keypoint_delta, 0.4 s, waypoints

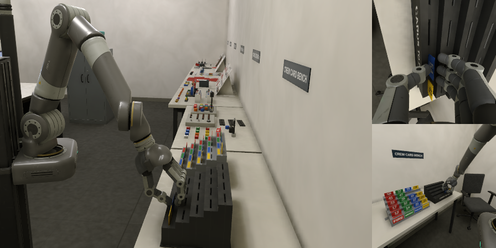R -29 477 929, 45 89 -3, 89 -45 -7, 12, tips 0 -19 176, 30 16 178, 0 16 178, -30 16 178. Base. Camera 567, 1 26 97, 100 -2 0

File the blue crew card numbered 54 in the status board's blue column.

R500502501507495498492503500t500505500i500496500m500496500r500496500 B500500500
